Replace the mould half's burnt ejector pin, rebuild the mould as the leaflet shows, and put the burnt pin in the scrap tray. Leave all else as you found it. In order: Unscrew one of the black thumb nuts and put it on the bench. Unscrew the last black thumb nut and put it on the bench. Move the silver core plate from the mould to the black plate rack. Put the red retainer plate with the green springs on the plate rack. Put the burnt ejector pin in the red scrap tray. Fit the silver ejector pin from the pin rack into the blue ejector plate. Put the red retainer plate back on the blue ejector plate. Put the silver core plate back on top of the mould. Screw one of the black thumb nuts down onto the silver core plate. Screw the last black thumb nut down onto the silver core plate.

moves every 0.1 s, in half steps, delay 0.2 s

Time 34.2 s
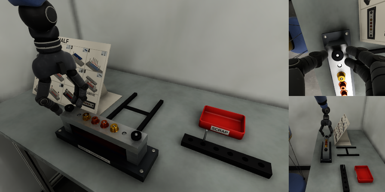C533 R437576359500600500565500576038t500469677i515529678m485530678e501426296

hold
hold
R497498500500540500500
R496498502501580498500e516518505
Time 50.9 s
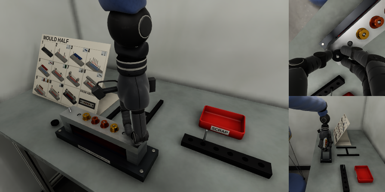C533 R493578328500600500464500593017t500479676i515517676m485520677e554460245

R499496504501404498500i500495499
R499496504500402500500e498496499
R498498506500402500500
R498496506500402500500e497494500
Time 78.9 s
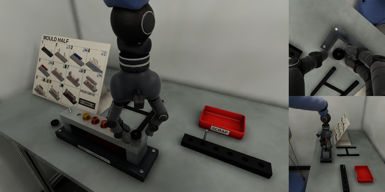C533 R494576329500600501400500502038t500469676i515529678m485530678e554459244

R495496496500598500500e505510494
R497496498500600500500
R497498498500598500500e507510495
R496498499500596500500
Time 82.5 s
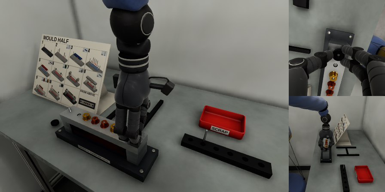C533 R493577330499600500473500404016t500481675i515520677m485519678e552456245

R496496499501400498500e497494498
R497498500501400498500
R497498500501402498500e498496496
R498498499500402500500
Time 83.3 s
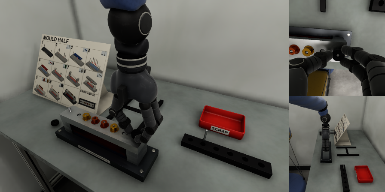C533 R493577329500600500593500462016t500480676i515519677m485518677e550453245

R498498499500402500500m500492497e499496494
R498498499500420500500
R497498500501458498500
R497498500500486500500
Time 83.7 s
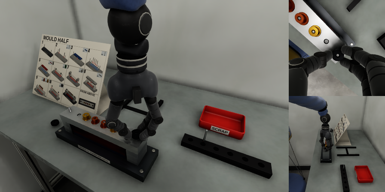C533 R493577328500600500595500532016t500479676i515519677m485518677e549451245

R497498500500498500500
hold
R497494500
R497482500
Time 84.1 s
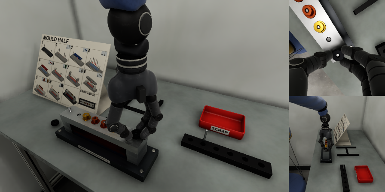C533 R493577328500600500590500543016t500480676i515519677m485518677e549451245

R497472500
R498466499
R509468492e501492473
R525480481e511502457
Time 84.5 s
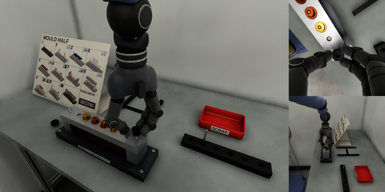C533 R493573329500600500590500543016t500480676i515519677m485518677e549449244

R546490467e520516439
R569496455e528528415
R576506448e529540414
R568524452e528546428
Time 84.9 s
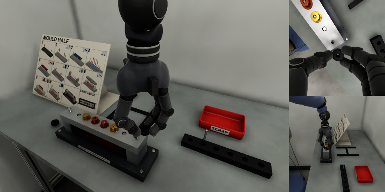C533 R501570324500600500590500543016t500480676i515519677m485518677e550449235

R551550464e526548457
R530578478e524550489
R513594490e524552511
R504598498e520550526
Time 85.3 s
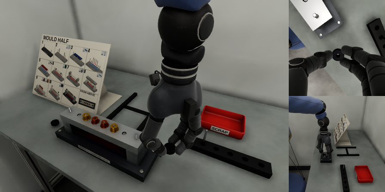C533 R514578315499600500590501543016t500480676i515519677m485518677e556458221

R500584500e520550520
R497560498e521558509
R495538496e520558500
R495526496e517548495
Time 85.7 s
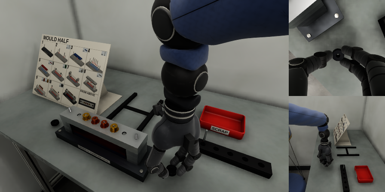C533 R516597314500600499590501543016t500480676i515519677m485518677e560468226

R496516499e512534494
R497506500
hold
hold
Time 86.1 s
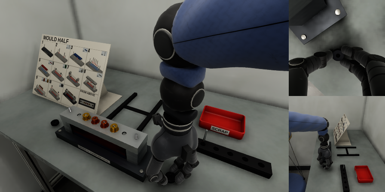C533 R516603314500600500591500543016t500480676i515519677m485518677e563477226

R497498498
hold
Rt500510496i500493497m500494498
Rt500504498i500497499m500498499
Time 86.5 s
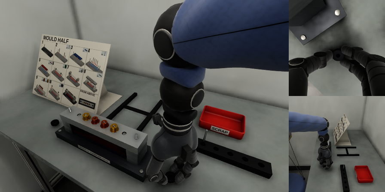C533 R516603314500600500590500543016t500480676i515519677m485518677e563477226

Rt500499500i500501500m500501500
R496498499t500498500i500502500m500502500
Rt500497500i500503500m500503500
Rt500496500i500504500m500504500
R496494499t500489500i500512500m500512500
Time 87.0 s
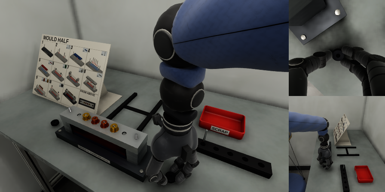C533 R516603314500600500590500543019t500478676i515520677m485519677e563477226

R496480499t500490501i500511501m500512501
R497464500500502500500i500508501m500509501
R498446499500516500500
R498432499500534500500e495480473
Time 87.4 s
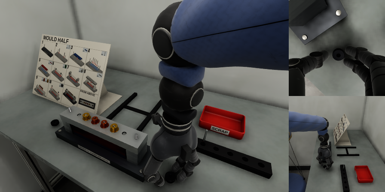C533 R515602314500600500590500543038t500469676i515530677m485529677e563477226

R497424500500558500500t500499500e493474474
R497418500500578500500e490472477
R496414502500588500500e489470479
R493414502500592500500t500497500i500503500m500503500e490472484
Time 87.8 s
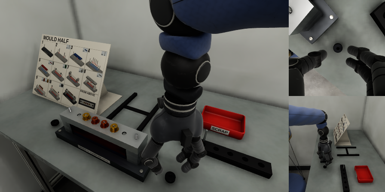C533 R515589314500600500598500520043t500466677i515533678m485533678e562472221

R483428509497586500500t500488500i500512500m500512500e490474503
R469448517497578500500t500487500i500513500m500513500e490472520
R448470530497572500500e487472546
R429486541500572500500i500505500m500505500e485474567
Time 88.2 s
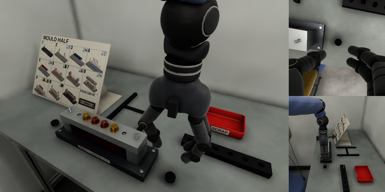C533 R514572314500600501590501456051t500462677i515536678m485536678e559465218

R417496547500572500500e483476580
R415498550500572500500e481478586
R413500549502572501500e476482586
R412500551502574501500e476486586
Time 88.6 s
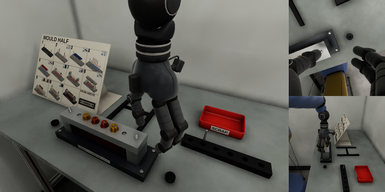C533 R501568323500600500555500416070t500453677i515546678m485546678e555458233

R412500548502574501500e473490586
R412502548500574503500e471492586
R416500546500570503500e470494581
R427498542502560501500e473498570
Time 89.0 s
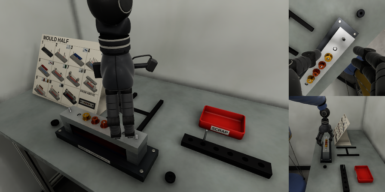C533 R485569332501600500510500401071t500453677i515546678m485546678e548453253

R441498533502548501500e479502552
R460498522502532501500
R476498511502518501500
R489498504
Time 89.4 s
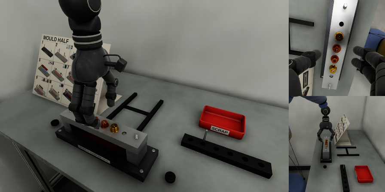C533 R467569342500600500460500408071t500453677i515546678m485546678e541450270

hold
R497498500500500500500
hold
hold
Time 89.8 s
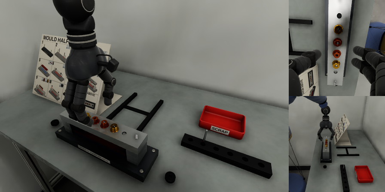C533 R465569344500600501453500412071t500453677i515546678m485546678e540451272

R498512499
R498528499499500502500
R500548497
R500560497497500500500e508534522
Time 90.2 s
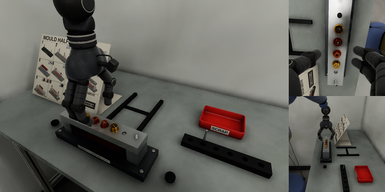C533 R465570344500600500452500412071t500453677i515546678m485546678e540451273

R498556496497500500500
R497540498
R497528498
R498518499
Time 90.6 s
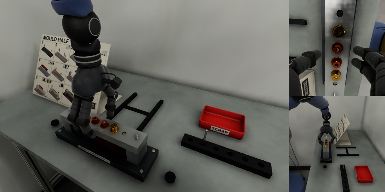C533 R465582344499600498452498412071t500453677i515546678m485546678e541458278

R498510499
hold
R496496499500500500500
R496496499t500504500i500496500m500496500
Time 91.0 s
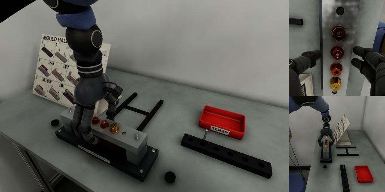C533 R465587344499600498452498412071t500453677i515546678m485546678e542461279

Rt500512500i500488500m500488500
Rt500512500i500488500m500488500
Rt500512500i500488500m500488500
Rt500499500i500492500
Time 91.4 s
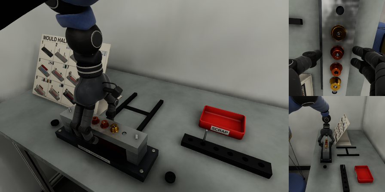C533 R465587344499600498452498412063t500457677i515542678m485542678e542461279

Rt500513497i500491498m500491498
Rt500526492i500482495m500482495
Rt500537486i500475491m500475492
hold
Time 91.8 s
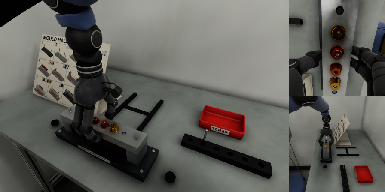C533 R465587343499600498452498412052t500461677i515535679m485535679e542461279

Rt500536486i500473491m500473491
R497496498
hold
hold
R497494498
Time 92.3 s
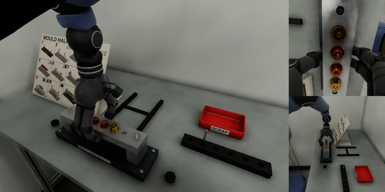C533 R465587344499600498452498412049t500463676i515535678m485535678e542461279

R497492498
R497490500
R497486500499500502500t500534487i500474492m500474492
R497484500
R497484500
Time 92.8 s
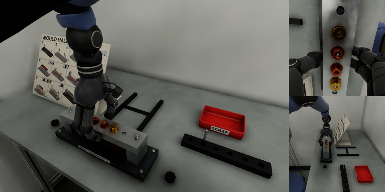C533 R465587344499600498452498412044t500466676i515533678m485533677e542461279

R496482499
R496482499
R498482499
R498476499
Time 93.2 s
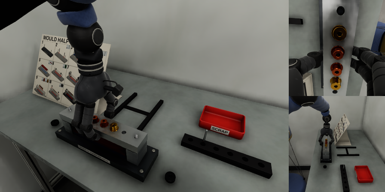C533 R465585344498600498452497412046t500466676i515534678m485534678e542461278

R497476500
R496480499
R496484499
R498482499
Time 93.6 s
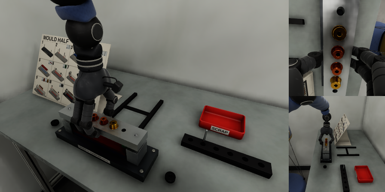C533 R465583344498600498452497412044t500467676i515533678m485533678e542459277

R498482499
R496482499
R496484499
R497482500
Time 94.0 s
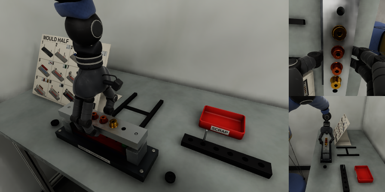C533 R465581344498600498452497412045t500466676i515534678m485534678e542459277

R498482499t500533487i500473491m500473491
R498482499
R497484498
R496484499
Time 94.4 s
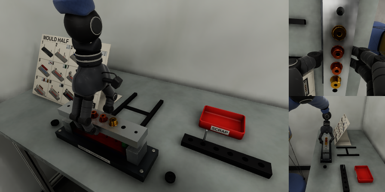C533 R465580344498600497452497412045t500466676i515534678m485534678e542458276

R497484500
R497482500
R498482499
R497484498
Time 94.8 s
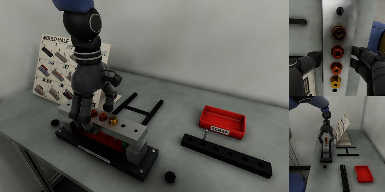C533 R465579344498600498452497412047t500465676i515534678m485534678e542457276

R496484499
R496484499
R497482500
R498482499
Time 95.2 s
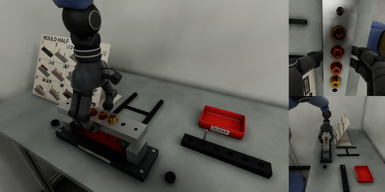C533 R465577344498600498452497412048t500465676i515535678m485535678e542457275

R498482499
R496484499
R496484499
R497484500
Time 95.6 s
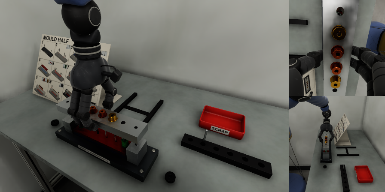C533 R465576343498600497452497412048t500464676i515535678m485535678e542456275

R497482500
R497482500
R497482498
R497482498
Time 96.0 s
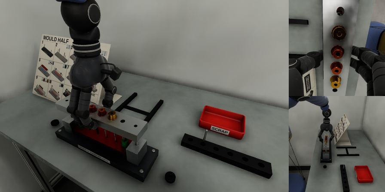C533 R465574344498600498452497412049t500464676i515535678m485535678e541455274

R497482498
R497484500
R497486500
hold
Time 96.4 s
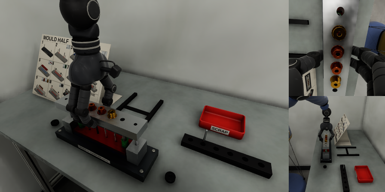C533 R465573343498600498452497412049t500464676i515535678m485535678e541454274

hold
hold
R500482500
R506476505
R523478513
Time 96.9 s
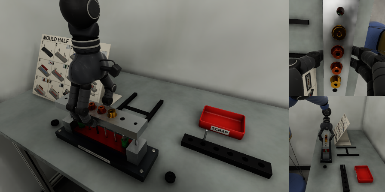C533 R465572344498600497452497412049t500464676i515535679m485535679e541454273

R538488522
R558492536
R573494547e511512489
R579498555501500498500e509512495
